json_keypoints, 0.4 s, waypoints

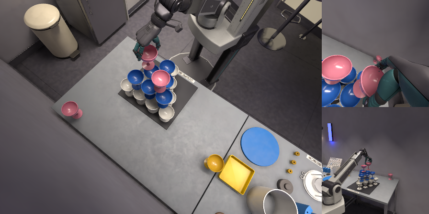R 628 191 365, 1 3 -100, 100 2 1, 82, tips 14 -1 122, 24 98 121, 6 95 123, -8 28 64, -17 31 57. Base. Camera 859 621 981, -22 -27 -94, -85 52 5
{"arm": {"points": [626.3, 188.3, 484.5, 576.9, 190.2, 363.8, 678.7, 192.5, 365.2], "thumb": [14.1, -0.6, 121.9], "index": [23.7, 97.7, 120.9], "middle": [6.2, 94.7, 122.9], "ring": [-7.8, 28.3, 64.0], "little": [-17.2, 31.2, 56.6]}, "base": [0.0, 0.0, 0.000]}

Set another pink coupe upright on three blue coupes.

{"arm": {"points": [571.1, 226.9, 460.5, 528.5, 229.0, 340.2, 615.5, 231.8, 340.9], "thumb": [14.9, 9.0, 123.0], "index": [23.9, 93.9, 121.6], "middle": [6.3, 90.0, 123.0], "ring": [-7.9, 28.4, 62.7], "little": [-16.7, 31.3, 57.2]}, "base": [0.0, 0.2, 0.000]}
